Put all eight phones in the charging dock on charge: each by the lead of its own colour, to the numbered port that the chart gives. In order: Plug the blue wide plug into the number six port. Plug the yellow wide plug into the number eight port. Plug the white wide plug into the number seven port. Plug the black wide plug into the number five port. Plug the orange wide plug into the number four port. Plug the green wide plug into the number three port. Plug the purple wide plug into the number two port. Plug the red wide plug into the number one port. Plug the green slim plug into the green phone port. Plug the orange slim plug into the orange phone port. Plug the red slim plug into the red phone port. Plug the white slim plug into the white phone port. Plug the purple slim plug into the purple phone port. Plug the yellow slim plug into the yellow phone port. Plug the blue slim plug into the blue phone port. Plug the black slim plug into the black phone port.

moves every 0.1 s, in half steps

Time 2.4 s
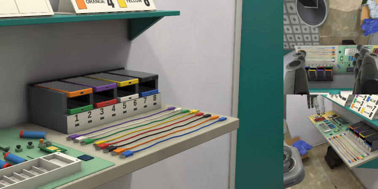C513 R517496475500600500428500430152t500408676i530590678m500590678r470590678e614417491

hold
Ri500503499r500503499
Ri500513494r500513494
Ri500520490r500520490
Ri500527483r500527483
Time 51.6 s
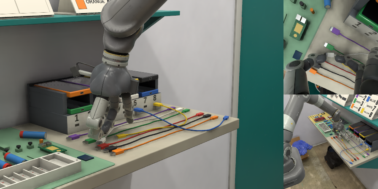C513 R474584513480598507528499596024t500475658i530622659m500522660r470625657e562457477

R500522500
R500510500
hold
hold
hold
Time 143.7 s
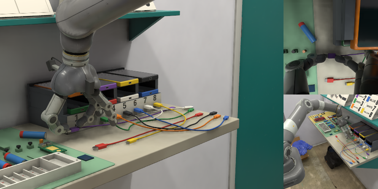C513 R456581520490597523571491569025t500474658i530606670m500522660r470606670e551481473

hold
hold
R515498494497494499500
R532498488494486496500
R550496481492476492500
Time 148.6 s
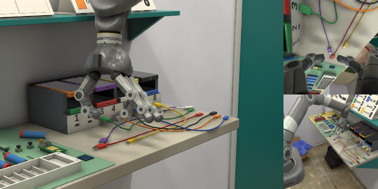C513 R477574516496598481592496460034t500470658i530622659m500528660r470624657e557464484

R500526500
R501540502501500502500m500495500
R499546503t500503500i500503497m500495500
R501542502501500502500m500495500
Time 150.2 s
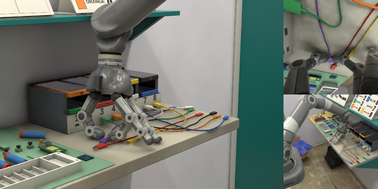C513 R477587516495598482592498460009t500482658i530620661m500514660r470625657e554470484

Rt500501498i500501499m500496497r500496504
Ri500498502r500493506
Rt500503499i500495504m500495498r500493506
Ri500495504r500494505
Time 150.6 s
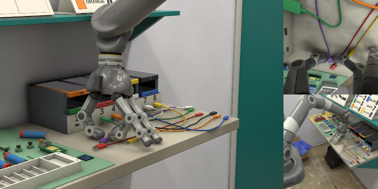C513 R477587516494598482592498460009t500481658i530620661m500514660r470620661e554470484

Ri500494504r500495504
hold
R498496501i500492506
R498488501
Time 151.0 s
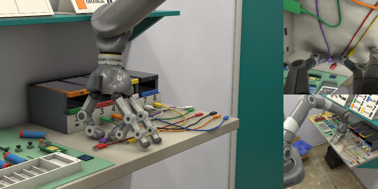C513 R477586516495598482592498460009t500481658i530618663m500513660r470615666e554470484

R500478500i500492506
R500474500i500494504
R500482500
Rt500504498i500496502m500496498
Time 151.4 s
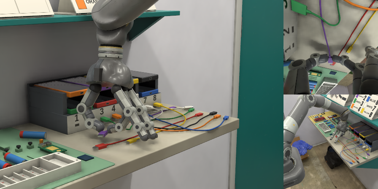C513 R477582516494598482592498460009t500481659i530610669m500513660r470614666e556467484

hold
Ri500497502
R500498500500502500500t500505497i500499500m500494497
R499498503500514500500t500508495m500488493
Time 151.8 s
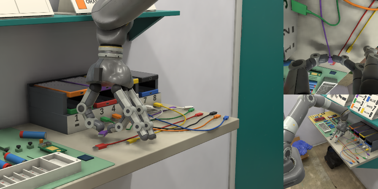C513 R477582516494598482591498460009t500481658i530606671m500513660r470614666e556467484

R501496506498528501500t500513493i500498501m500481489r500498501
R501492513498544501500t500514492i500495503m500479488r500496503
R501490517497560499500i500494504m500479487r500494504
R498488516497568499500i500493504r500494504
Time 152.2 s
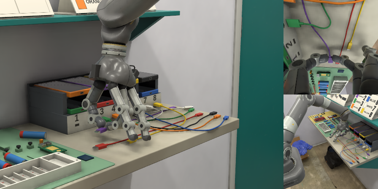C513 R477580518488598483573497432008t500482659i530602673m500513660r470611668e557465482

R499488518498572501500i500494503r500496502
R499488518498572501500r500496502
R500490520497572499500t500515491i500497501r500496502
R497492519497574499500r500494503
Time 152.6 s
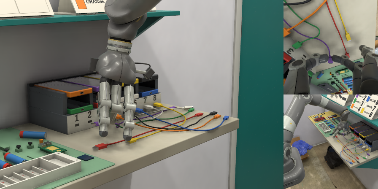C513 R476578523480598491525496403008t500482659i530596676m500513660r470605672e558462477

R499496518498574501500
R499502518498572501500r500495503
R500506520498572501500r500495502
R498512527499570503500
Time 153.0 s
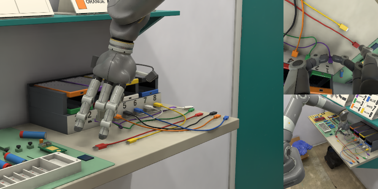C513 R476578527478597500475494403008t500482659i530595676m500513660r470599675e558464471

R496516530499560503500
R492520532500538500500r500498501
R489520531500516500500
R493514518
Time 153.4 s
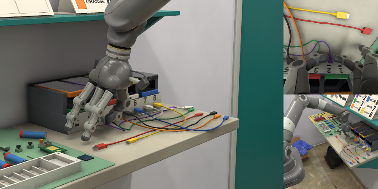C513 R474582534478597508440493420008t500482659i530595676m500513660r470595676e555470471

R499504507
hold
hold
R500500500
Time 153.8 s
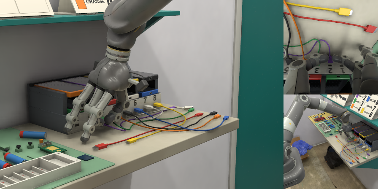C513 R473583535478597508440493420008t500482659i530595676m500513660r470594676e555471471

hold
hold
R497500503499506498500
R492500506499512498500
R492500506499508498500
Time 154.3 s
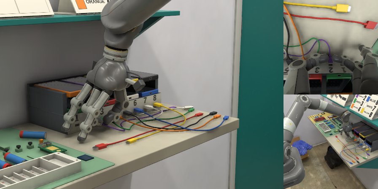C513 R472583536479597508437493423008t500482659i530595676m500513660r470594676e554472472

R493500505
R496498506502500499500
R496500506
R493500505502498499500
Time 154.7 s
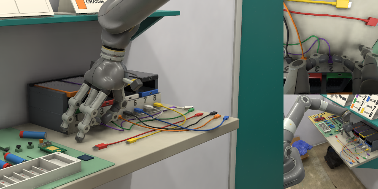C513 R471583537480598509436494423008t500482659i530595676m500513660r470594677e553474473

R493500505504496498500
R496498506502496499500
R492498508502496499500
R493500509
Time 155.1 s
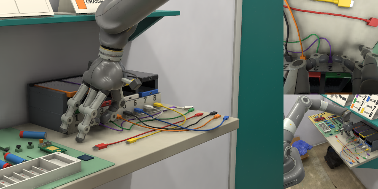C513 R470583537481598510439496421008t500482659i530595676m500514661r470594677e553475473

R492500512
hold
hold
hold
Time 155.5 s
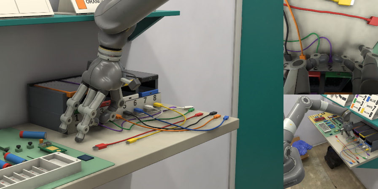C513 R470583537481598510439496421008t500483659i530595676m500514661r470594677e553475473

R494498511
R492500512
hold
R496500511
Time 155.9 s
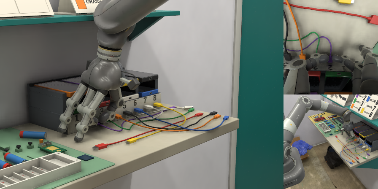C513 R470583538481598510439496421008t500483659i530595676m500514661r470594677e552476474

hold
hold
R500500504t500510493m500483490
R502500499t500504498m500494497
Rt500499500m500501500
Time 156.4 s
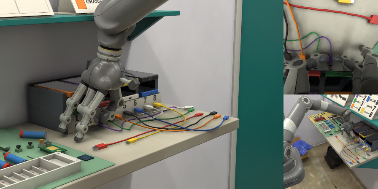C513 R469583538481598510438496421008t500483659i530595676m500514661r470594677e553475473

R504500498t500498500m500502500
R508500494499506503500t500496500m500504500
R513502490500510504500m500504500
R509502490501510506500t500498500i500514493r500514493
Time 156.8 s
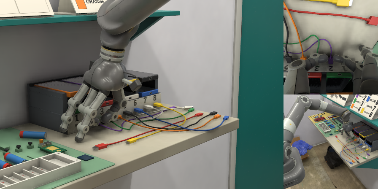C513 R471583537480597511435495424014t500480659i530595676m500517661r470594677e553474471

R501504493500508504500i500517491m500501499r500519489
R500504500499506503500t500501499i500517490r500518489
Ri500516489r500515489
R500500500i500513490r500512491
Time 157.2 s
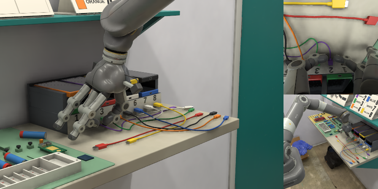C513 R471584536478597512432493427015t500480658i530615665m500518660r470615664e554473470

Ri500509493r500509493
Rt500504500i500504496m500496500r500505496
Rt500505500m500495500r500502498
Ri500503497m500495500
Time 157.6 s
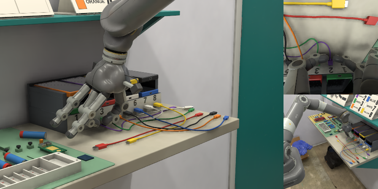C513 R471584536478597512432493427012t500481658i530622660m500516660r470624657e554473470

Rt500504500m500495500
Rt500504500m500495500
Rm500495500
Rt500504500m500495500
